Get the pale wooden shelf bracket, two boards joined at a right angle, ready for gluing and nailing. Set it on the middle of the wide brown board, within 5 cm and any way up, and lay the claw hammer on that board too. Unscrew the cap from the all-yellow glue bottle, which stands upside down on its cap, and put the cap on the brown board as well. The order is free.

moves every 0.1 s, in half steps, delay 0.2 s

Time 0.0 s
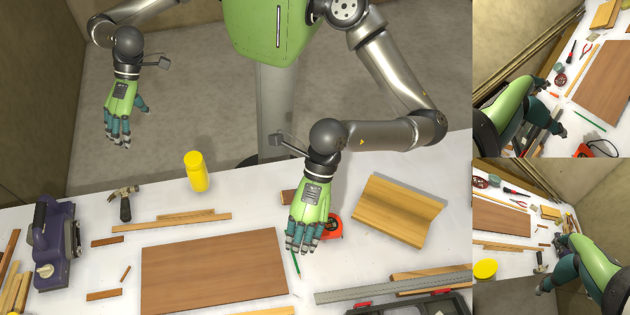C555 R417678403500600499465499406096t515488623i521606624m504606625r487607622l472604602e381662491 L520687333500600500539500592096t515512623i521394624m504394625r487393622l472396602e600675389

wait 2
Ri501500500r500489501l500498501
Ri502500500m501500500r500458494l502476507
Ri502500500m502500500r502437467l506446496
Rm502500500r503450448l507440468
Rl505463455
Rl501490465
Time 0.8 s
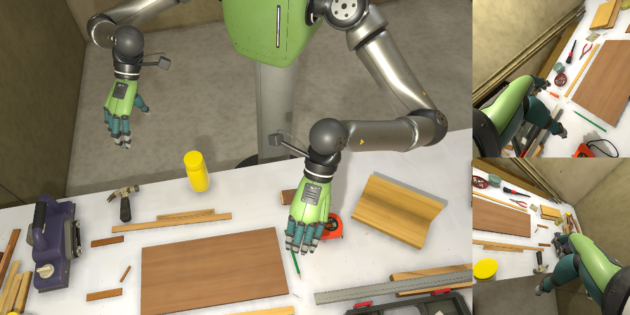C555 R417678403500600499465499406096t515488623i523605624m505606625r488561613l474575609e381662491 L520688333500600500539500592096t515512623i521394624m504394625r487393622l472396602e600675389

Rl500500486
Ri500498501r500501495l500501494
R498504499500502500500t500506501i500491501m500494500
R494508498500506500500t500511501i500486501m500488500
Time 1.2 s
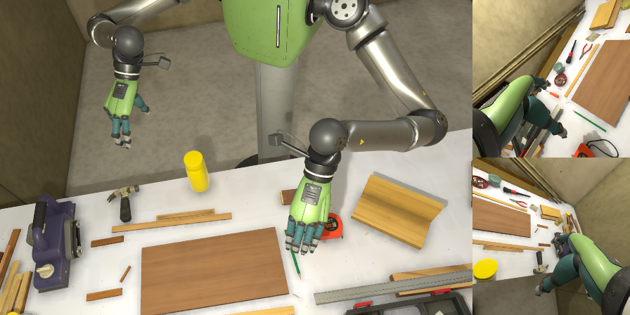C555 R417678403500600499465499406096t515488623i523606624m506606625r490539571l478538563e381662491 L520688333500600500539500592096t515512623i521394624m504394625r487393622l472396602e600675389

R487518495499512502500t500512501i501488500m500488500
R480530491499518502500t500513500i501490500m500488500
R473542487497526501500t500512500i500489500m500488500
R468550482497532503500t500512500i500496500m500488500
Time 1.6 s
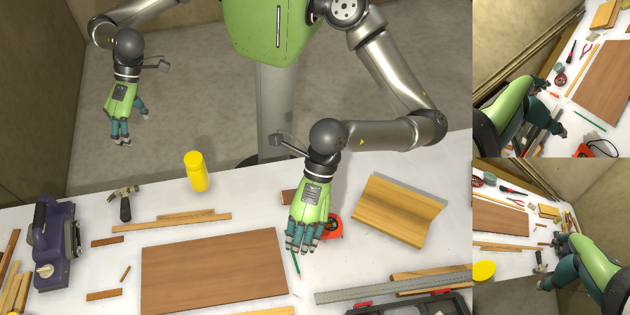C555 R415681402499600499459498409078t515500624i524591626m506594625r490540566l479539560e382663491 L520688333500600500539500592096t515512623i521394624m504394625r487393622l472396602e600675389

R465554481498534504500t500506500i500496500m500495500
R463556480498534504500t500504500i500497500m500496500
R462554482497534503500t500508499i500494499m500496499r500500499l500500499
R463552485497534503500t500501500i500498500m500498500r500501500l501500500
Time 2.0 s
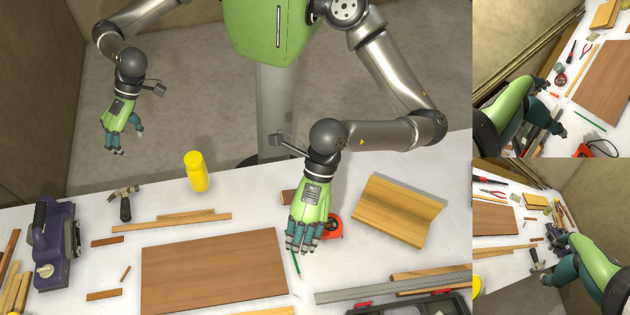C555 R408692399497600498439497421056t515512624i524583626m506582625r490540566l479539560e385669490 L520688333500600500539500592096t515512623i521394624m504394625r487393622l472396602e600675389

R464554483498536504500t500508500i500496500m500496500r500500499l500500499
R465556481498536504500t500497500i500501500m500501500r500500501l500500501e517518479
R465554481497534503500t500497500
R465552481497534503500
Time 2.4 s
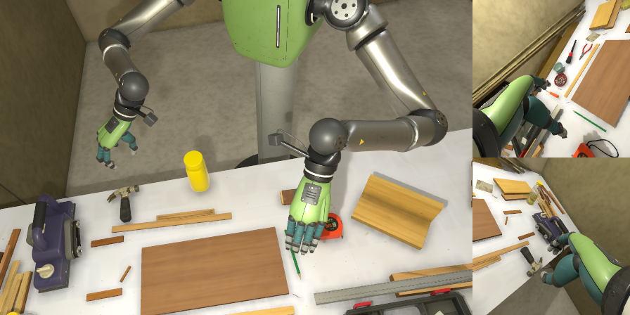C555 R400703395495600497422494438048t515516624i524579625m506579625r490540566l479539559e388673487 L520687333501600500539500592096t515512623i521394624m504394625r487393622l472396602e600675389

R467552482498534504500i500501500
R468552482498530504500r500500499
R472556484497526501500
R478566486499520502500
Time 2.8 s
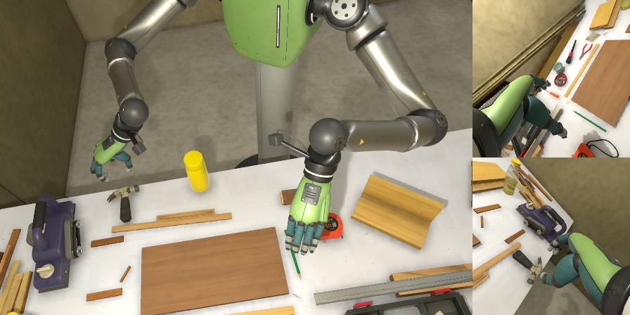C555 R392716391492600498407492463052t515514624i524580625m506580625r490540567l479539560e394679481 L520688333501600500539500592096t515512623i521394624m504394625r487393622l472396602e600675389

R487568490499512502500e518518488
R495562496
R498546499
R500534500
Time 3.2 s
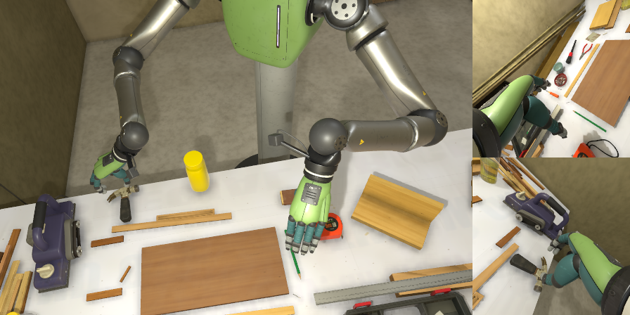C555 R388730388491600498403491476052t515513624i524580625m506580625r490540566l479539560e398683478 L520688333501600500539500592096t515512623i521394624m504394625r487393622l472396602e600675389

R499518497
hold
hold
R500500500
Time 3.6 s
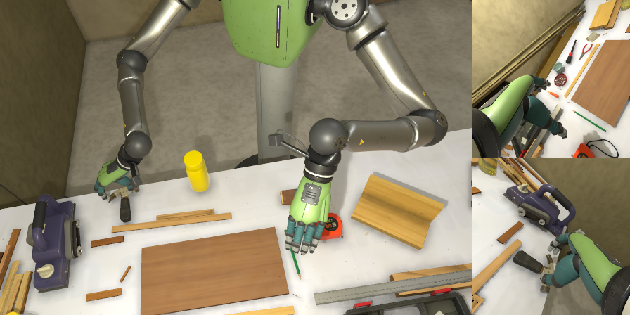C555 R387736388491600498403490476052t515513624i524580625m506580625r490540566l479539560e399685478 L520688333500600500539500592096t515512623i521394624m504394625r487393622l472396602e600675389

R499506502
R499516502
R501530498
R503542497
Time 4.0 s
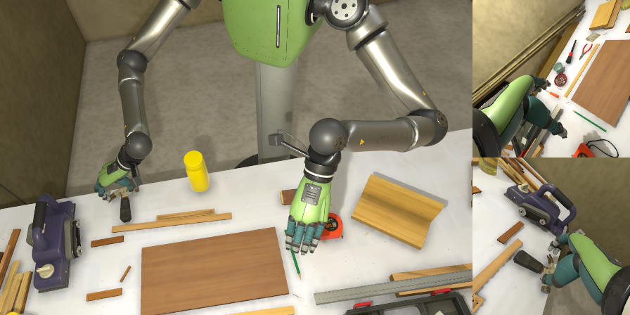C555 R387737388491600498404490476052t515513624i524580625m506580625r490540566l479539560e399685478 L520688333500600500539500592096t515512623i521394624m504394625r487393622l472396602e600675389

R501546498
R500542500
R499532502
R499520502
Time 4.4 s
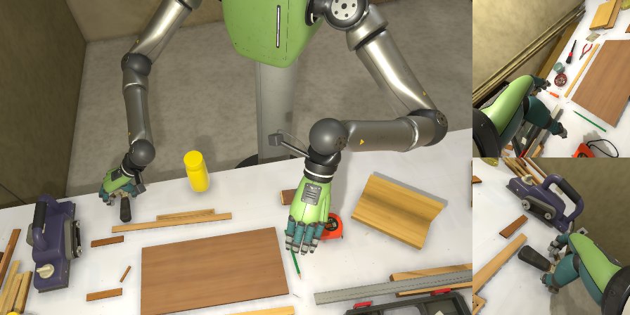C555 R387746387491600498403491476052t515513624i524580625m506580625r490540566l479539560e402688478 L520688333500600500539500592096t515512623i521394624m504394625r487393622l472396602e600675389

R499510502
hold
hold
hold
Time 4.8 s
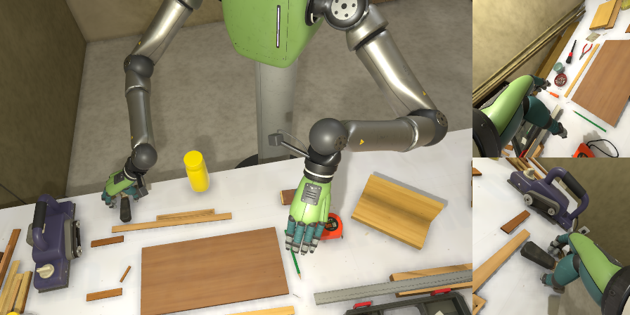C555 R388750388491600498404490476052t515513624i524580625m506580625r490540566l479539560e403689478 L520687333500600500539500592096t515512623i521394624m504394625r487393622l472396602e600675389

Rt500505500i500495500m500496500
hold
Rt500505500i500495500m500496500
Rt500504500i500495500m500496500
Rt500504500i500495500m500496500
Ri500496500m500496500
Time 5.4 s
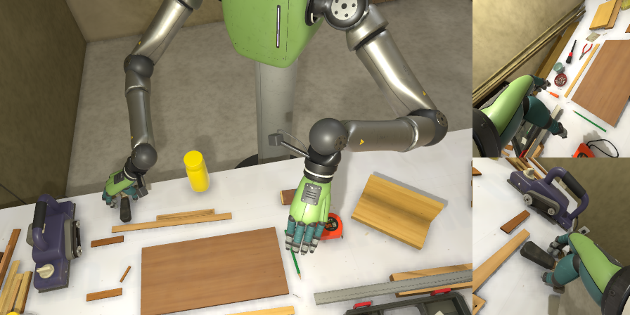C555 R388750388491600498404490476043t515518624i524575625m506576625r490540566l479539560e403689478 L520688333500600500539500592096t515512623i521394624m504394625r487393622l472396602e600675389

Rt500504500i500495500m500496500
Rt500504500i500496500m500496500
Rt500504500i500495500m500496500
Rt500504500i500495500m500496500
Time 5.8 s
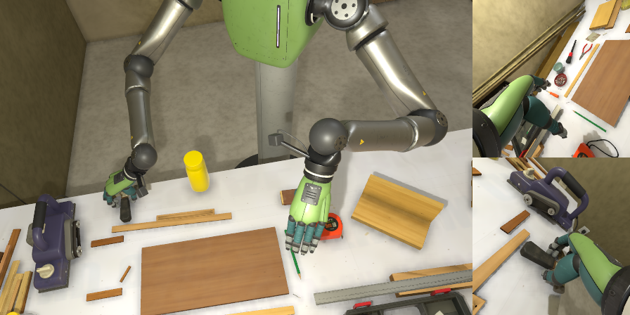C555 R387750388491600498404490476034t515522624i524569625m506571625r490540566l479539560e403689478 L520688333500600500539500592096t515512623i521394624m504394625r487393622l472396602e600675389

Rt500504500i500495500m500496500
Rt500504500i500495500m500496500
Rt500499500i500501500m500496500
Rm500496501
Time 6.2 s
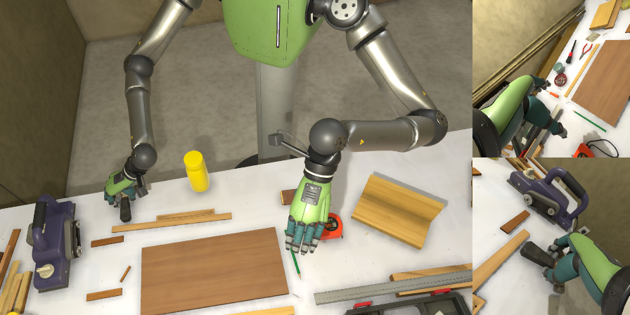C555 R387750388491600498404490476024t515526625i524564626m506566625r490540566l479539560e403689478 L520688333500600500539500592096t515512623i521394624m504394625r487393622l472396602e600675389

Rm500496500
Rt500509498i499494499m500498499l500500499
R500500500t502525492i498487496m500491495r500501498l500500497
Rt504538484i497480493m499484491r500500497l501500497
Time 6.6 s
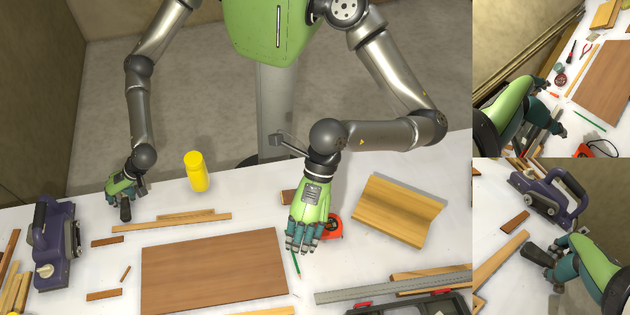C555 R387750388491600498404490476023t515525624i524565626m506562626r490540566l479539560e403689478 L520688333500600500539500592096t515512623i521394624m504394625r487393622l472396602e600675389

Rt505540481i497479491m499482490r500500497
Rm499482491r500500497l501501497
Rr500500497
Rr500500497l500500498
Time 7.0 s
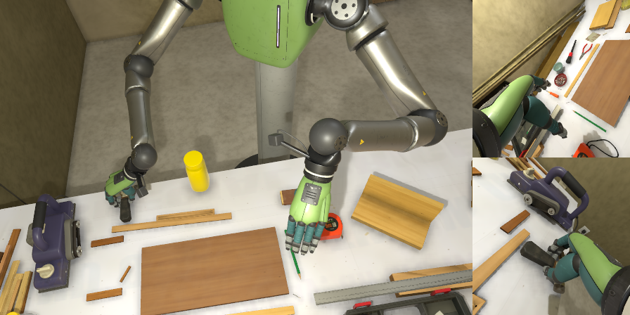C555 R387750388491600498404491476018t515529624i524563625m505562625r490540563l479539557e403689478 L520688333500600500539500592096t515512623i521394624m504394625r487393622l472396602e600675389

Rr500500497l500500498
R500498500
R500494500i496478491r500501497l500501498e495492496
R501488498
